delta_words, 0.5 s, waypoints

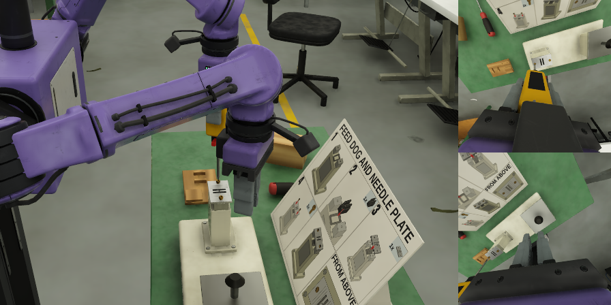R 38 492 667, 0 100 0, -35 0 -94, 15. L -9 472 934, 0 100 0, -32 0 -95, 46. Base. Camera 812, 1 52 86, 100 -2 0

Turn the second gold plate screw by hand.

R right 0 L right 1 up 1 near 1 tipaway 0 close 10
